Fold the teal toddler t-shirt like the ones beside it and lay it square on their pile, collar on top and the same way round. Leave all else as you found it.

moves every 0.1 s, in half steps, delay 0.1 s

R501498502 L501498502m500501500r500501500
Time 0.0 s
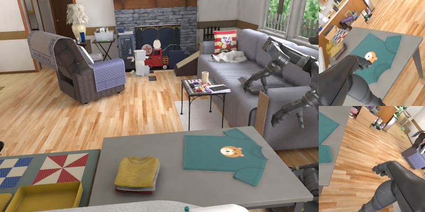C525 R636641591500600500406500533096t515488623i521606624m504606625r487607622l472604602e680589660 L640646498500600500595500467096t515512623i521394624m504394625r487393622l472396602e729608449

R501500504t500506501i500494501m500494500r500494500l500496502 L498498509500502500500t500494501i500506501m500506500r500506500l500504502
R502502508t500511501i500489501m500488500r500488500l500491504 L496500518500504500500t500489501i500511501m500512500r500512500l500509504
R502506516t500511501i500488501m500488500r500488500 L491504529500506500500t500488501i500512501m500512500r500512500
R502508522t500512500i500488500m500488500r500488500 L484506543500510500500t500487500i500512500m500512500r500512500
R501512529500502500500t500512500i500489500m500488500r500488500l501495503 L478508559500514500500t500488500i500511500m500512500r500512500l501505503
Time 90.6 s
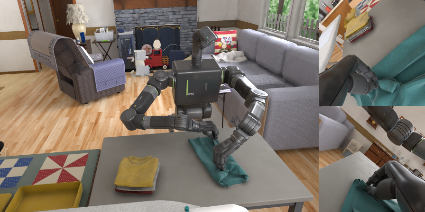C525 R563680532545589511586453521000t514540625i522553626m503551627r487547622l472549609e452660551 L559677470500600500599500516000t515462626i521448626m505449626r487453621l472451609e617632540

hold
R501500502 L501500502
R496500499 L497502503500498500500
R489500499499500498500 L494504502
R487500499 L494504502500496500500
R490500501e492494502 L492504502498496501500
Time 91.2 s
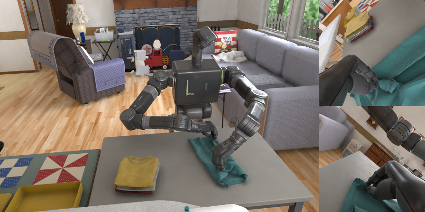C525 R561681531546588511586453521000t514540625i522553626m503551627r487547622l472549609e450661552 L558679470500600500598500517000t515462626i521448626m505449626r487453621l472451609e616632540

hold
hold
L502498501
hold
hold
hold
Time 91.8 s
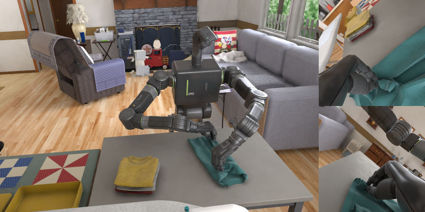C525 R560681531546588511586453521000t514540625i522554626m503551627r487547622l472549609e450660552 L558679470500600499598500518000t515462626i521448626m505449626r487453621l472451609e617633540

Rt503523491i498487495m501492496 Lt502476491i498513495m500506497
Rt502513494i499494497m501499497r500506501l499506501 Lt501486494i499505497m499499498r500494501l499494501
Rt501497498i500505499m501510499r500510500l499514501 Lt500502498i500492500m499489500r500489501l499487501
Rt501488499i500511499m501515500r500513500l500515500 Lt500511499i501485500m500488500r500480501l500484501
Rt501486500i500512499m501513500r501509499 Lt500514499i500484499m500486500r500485500l501487500
Ri500508500m500506500r500509500l501506499 Lt500510500i500489499
Rt500497500i500502500l500504500 Li500497499m500496500l501495499
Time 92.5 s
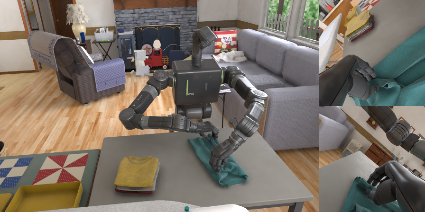C525 R560681531546588511586453521021t515529624i521565625m504566626r488561621l472565609e450660552 L557679470500600499598500518023t515472624i521434626m504435625r487433622l472433610e617633540

Rm500499500 Lt500500501
Rl500501500 Li500501500
hold
hold
hold
R501498502499500502500 L501498502500498500500
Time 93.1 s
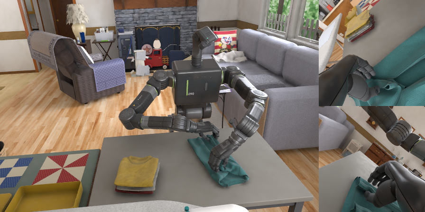C525 R560681531546588511586453521022t515528624i521565625m504565625r487566622l472568609e450660552 L557679470500600499598500518026t515474625i521433625m504433625r487432622l472430609e617633540

R501498502497500505500 L499498502e496492499
R499498502498500509500 L497496503500496500500
R499496502497500511500 L497496503500494500500
R498496501496500516500 L495498503500494500500
R498494501496500518500 L492498502500494500500
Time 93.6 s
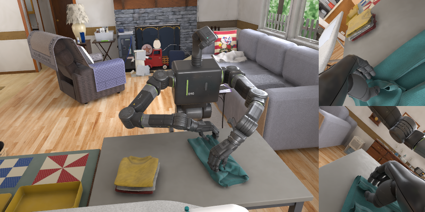C525 R559681531538592509589461522022t515528624i521565625m504565625r487566622l472568609e450656550 L556679470500600500598500522026t515474625i521433625m504433625r487432622l472430609e617632540

R496494501495500522500 L490496501500490500500
R494494500494500524500 L488496501500488500500
R492494500493500527500 L486496504500490500500
R492494500491500529500 L486496504501488502500
R492494500492500533500 L484494502499488502500
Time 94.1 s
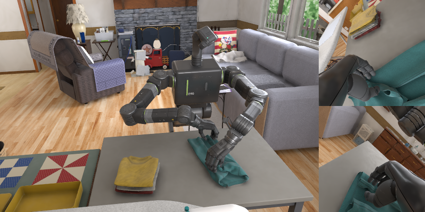C525 R556680530516599503596484524022t515528624i521565625m504565625r487566622l472568609e454647544 L553679470500600500595500532026t515474625i521433625m504433625r487432622l472430609e617631540

R492496500491500536500 L482494503499488502500
R489494499491500536500 L480494503499488504500
R485492498493500529500 L484492502497486505500
R480490495494500518500 L492488500499484502500
R473484493498502509500 L495480497500482500500
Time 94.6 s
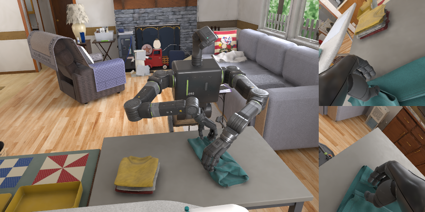C525 R551679529488599496596512524022t515528624i521565625m504565625r487566622l472568609e460639538 L548677469497600499590503544026t515474625i521433625m504433625r487432622l472430609e619631540

R464470489501506502500e473478509 L498462494501480498500
R459456484501508496500 L502446493503478495500
R458454480500510494500 L509446496501476496500e502456499
R457460478501512496500 L517458495499476498500e511464501
R456466474500514494500 L532468496500478500500e522474505
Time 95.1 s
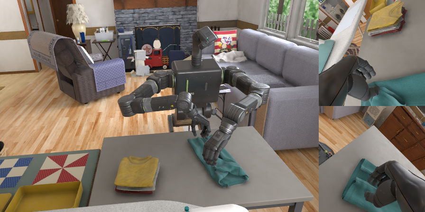C525 R540670524491600498598510516022t515528624i521565625m504565625r487566622l472568609e450633543 L550666467500600500579500561026t515474625i521433625m504433625r487432622l472430609e620621540

R455470470500516494500 L546476494502478499500
R454470467500516494500 L560478493500478500500
R454470465500518494500 L568480493500480500500
R457474464500518494500 L573484493500480500500
R463478462500518494500 L571484494500482500500
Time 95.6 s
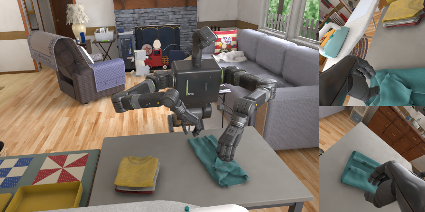C525 R528662515497600499600503500022t515528624i521565625m504565625r487566622l472568609e441632550 L565661465500600500565500576026t515474625i521433625m504433625r487432622l472430609e631618543

R469482459501518496500 L565488495500484500500
R476484455499518496500 L557490497500486500500e530490513
R482486453499518498500 L549490499500488500500e526488512
R485488452499518498500 L546490501500490500500
R489490451499518498500 L544492501500490500500
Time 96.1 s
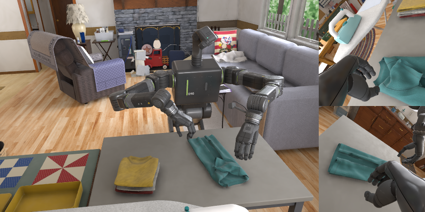C525 R522659502501600500599499483022t515528624i521565625m504565625r487566622l472568609e440631551 L580659464500600500555500584026t515474625i521433625m504433625r487432622l472430609e640615547

R492490446499518498500 L544492501500490500500
R495490448500518500500e518490483 L542494503500492500500
R496490445498518501500e518488483 L542494503500492500500
R500490444498518501500e524490479 L538494504500492500500
R502492444498518501500 L536494505500492500500
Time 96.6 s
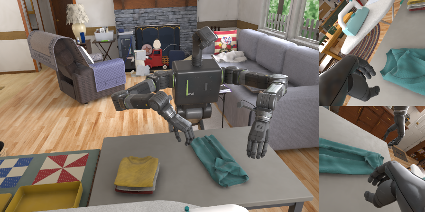C525 R520657486502600500594498467022t515528624i521565625m504565625r487566622l472568609e444629546 L591658464500600500548500588026t515474625i521433625m504433625r487432622l472430609e646615550

R504494443498518501500 L534494505499494498500
R507494447500516500500 L528494505499496498500
R510494450501514502500 L524496506500496500500
R511496456499514502500 L520498505
R509498464499512502500 L516498506
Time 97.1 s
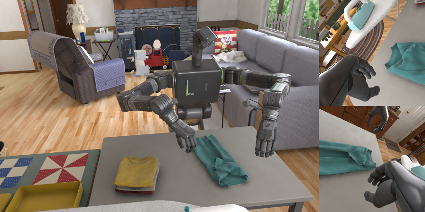C525 R522656472501600500588499453022t515528624i521565625m504565625r487566622l472568609e453627540 L599657465500600500544500590026t515474625i521433625m504433625r487432622l472430609e651615553

R509498473498508501500 L512496505
R507496480498506501500 L509496504
R505496486 L505498505
R502498493 Le498494499
hold
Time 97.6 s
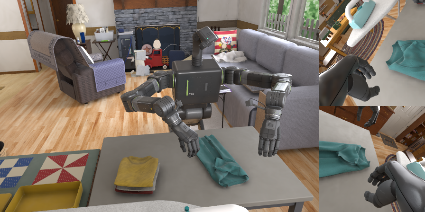C525 R524656466500600500586500449022t515528624i521565625m504565625r487566622l472568609e458626538 L601657465500600500544500590026t515474625i521433625m504433625r487432622l472430609e652615554

hold
hold
R499496502500502500500
hold
R499498504t500494500i500506500m500506500r500507500l500507500 L500496506500498500500t500505499i500495500m500495500r500495500l500495500
R501498510t500493500i500507500m500507500 L498498515
